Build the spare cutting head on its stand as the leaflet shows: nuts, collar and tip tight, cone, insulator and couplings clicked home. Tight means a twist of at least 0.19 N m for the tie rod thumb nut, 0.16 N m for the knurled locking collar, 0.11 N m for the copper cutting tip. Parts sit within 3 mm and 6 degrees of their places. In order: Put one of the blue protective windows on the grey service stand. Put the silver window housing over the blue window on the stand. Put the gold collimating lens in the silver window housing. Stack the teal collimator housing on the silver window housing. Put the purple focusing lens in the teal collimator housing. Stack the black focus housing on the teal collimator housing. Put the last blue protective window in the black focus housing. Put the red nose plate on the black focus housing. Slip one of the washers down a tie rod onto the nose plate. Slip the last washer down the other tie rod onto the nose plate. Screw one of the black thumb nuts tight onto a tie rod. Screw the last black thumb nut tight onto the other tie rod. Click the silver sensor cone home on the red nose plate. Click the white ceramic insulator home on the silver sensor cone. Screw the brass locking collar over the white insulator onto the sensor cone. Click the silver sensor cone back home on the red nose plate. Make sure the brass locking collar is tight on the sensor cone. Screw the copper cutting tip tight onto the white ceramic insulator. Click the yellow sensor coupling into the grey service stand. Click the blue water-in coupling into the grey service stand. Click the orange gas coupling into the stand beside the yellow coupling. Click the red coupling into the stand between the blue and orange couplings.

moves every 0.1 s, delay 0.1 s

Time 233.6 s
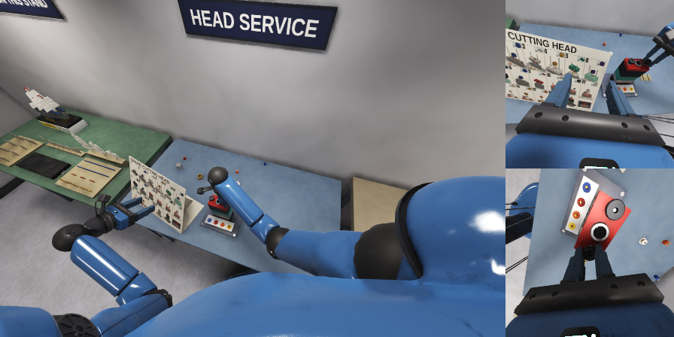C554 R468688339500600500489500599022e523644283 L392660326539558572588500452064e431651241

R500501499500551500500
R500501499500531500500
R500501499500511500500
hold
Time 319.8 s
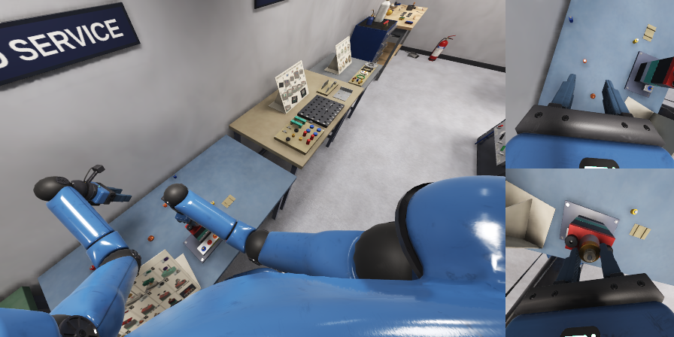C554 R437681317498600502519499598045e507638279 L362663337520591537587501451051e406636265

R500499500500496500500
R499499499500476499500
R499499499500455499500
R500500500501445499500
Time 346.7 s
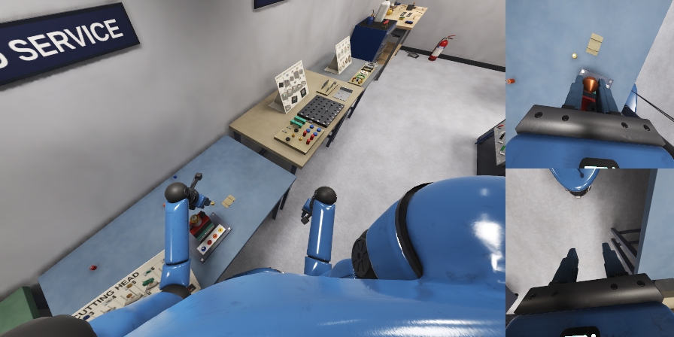C554 R568698323500600500420500560046e547652247 L454680334520593532584500446027e444652239

L538496472503508497500
L529500476502505498500
L519503482501503499500
L511505489501502499500
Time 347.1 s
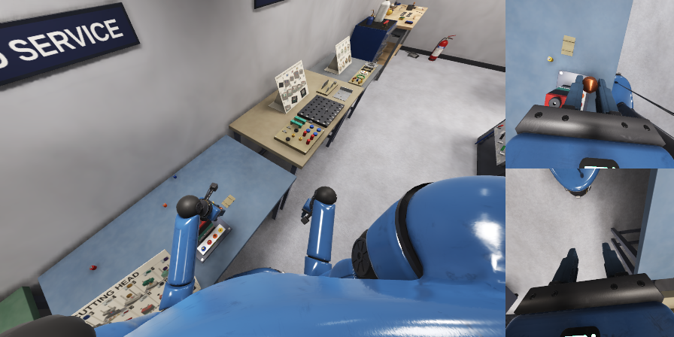C554 R568698323500600500420500560046e547652247 L466679324525591533579500439027e444652229

L505504495
L502502499
hold
hold
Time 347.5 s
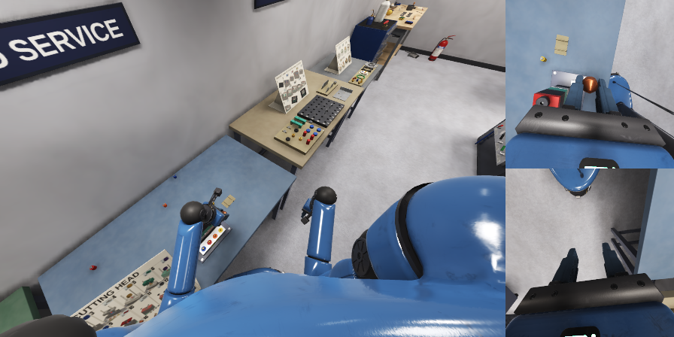C554 R568698323500600500420500560046e547652247 L469680322526591533578500438027e444652227

L500500499500501500500
hold
hold
hold
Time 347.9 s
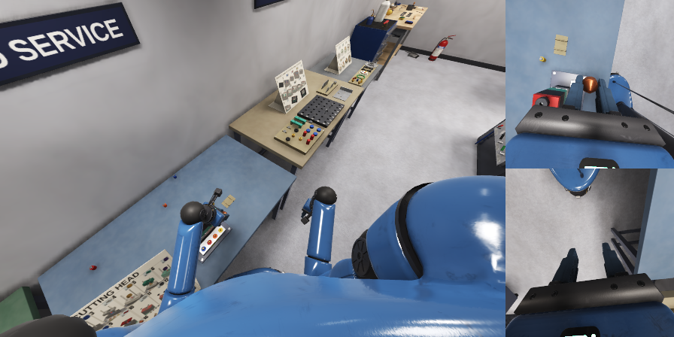C554 R568698323500600500420500560046e547652247 L469680322527591533578500437027e444652227

B500498503
B500496509
B499493515
B499489521
L501499500 B499486527
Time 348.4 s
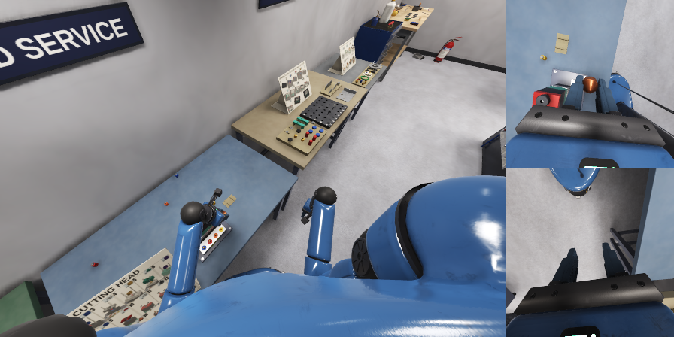C554 R569698323500600500420500560046e548651247 L469681322527591533578500437027e446652226

B499484532
B498481538
B498477544
B498475549
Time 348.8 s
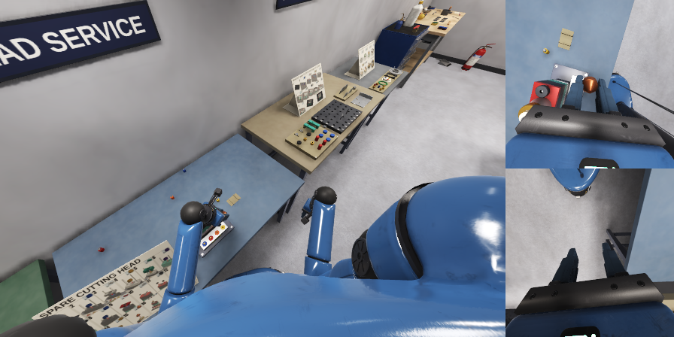C554 R568698323500600500420500560046e547652247 L469680322527591533578500437027e445652227

B498473554
B498471558
B499468562
B499466567
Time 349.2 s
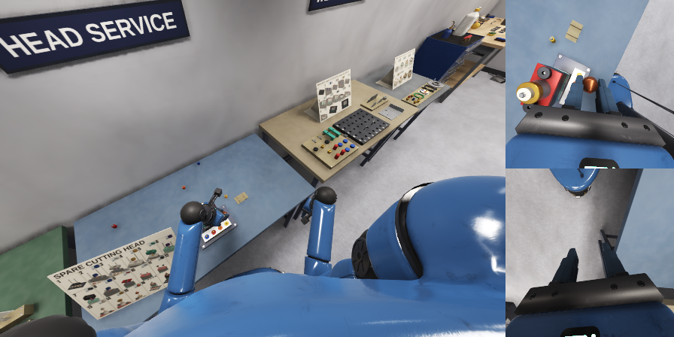C553 R568698323500600500420500560046e548652249 L469680322527591533578500437027e446652226

L500500501 B498465571
B498464573
B499462576
B499460578
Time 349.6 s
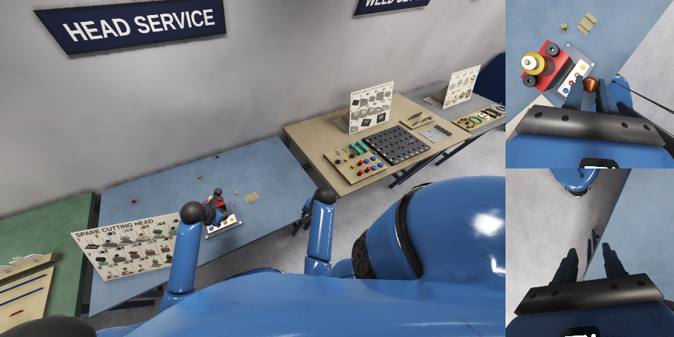C553 R568698323500600500420500560046e547652247 L468680322527591533578500437027e444652227

B498459580
B498459582
B499459583
B499458583
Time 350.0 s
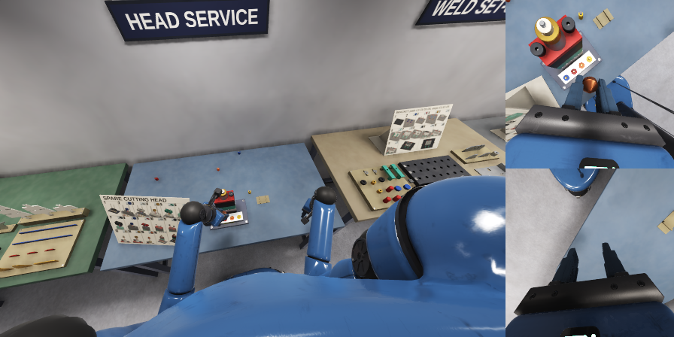C553 R568698323500600500420500560046e548652249 L468680322527591533578500437027e446652226

B498458583
B498458582
B499459582
B499460581
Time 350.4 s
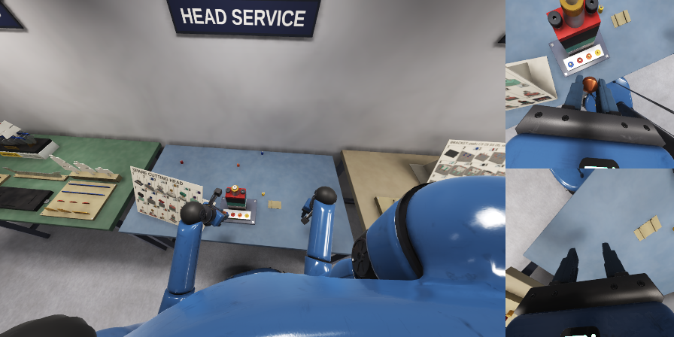C553 R568698323500600500420500560046e547652247 L468680322527591533578500437027e444652227

B499460579
B498461576
B498463574
B498465571
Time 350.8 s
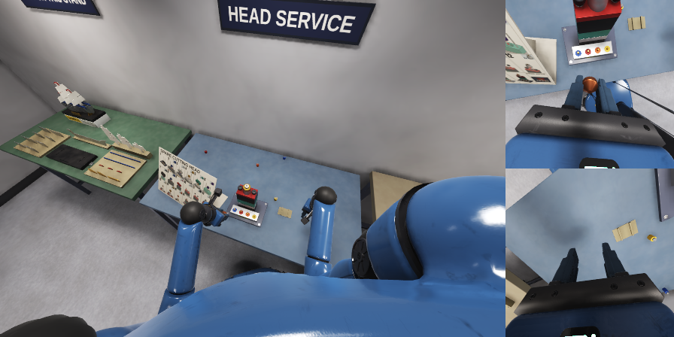C554 R568698323500600500420500560046e547652247 L468680322527591533578500437027e444652227

B499466567
B498468563
B498470560
B498472556
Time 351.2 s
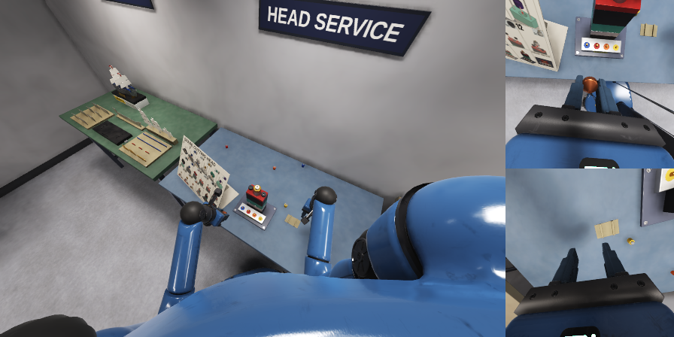C554 R568698323500600500420500560046e548652248 L468680322527591533578500437027e446652226

B499475550
B499477545
B498480540
B498483534
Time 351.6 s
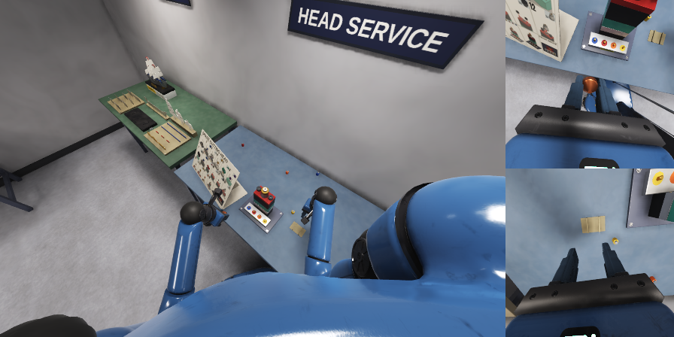C554 R568698323500600500420500560046e547652247 L468680322527591533578500437027e445652226

B499486528
B499489523
B499492517
B499495510
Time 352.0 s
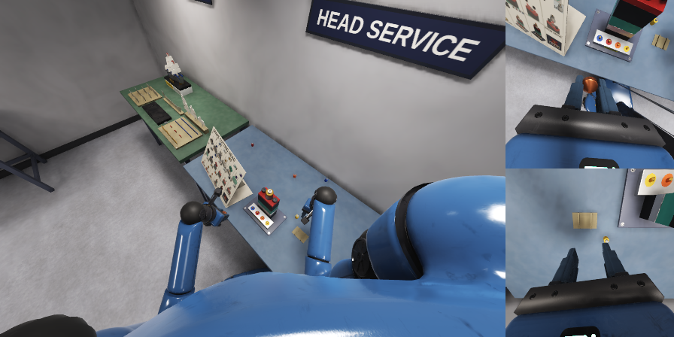C554 R568698323500600500420500560046e547652247 L468680322527591533578500437027e444652227

B500497504
hold
hold
hold
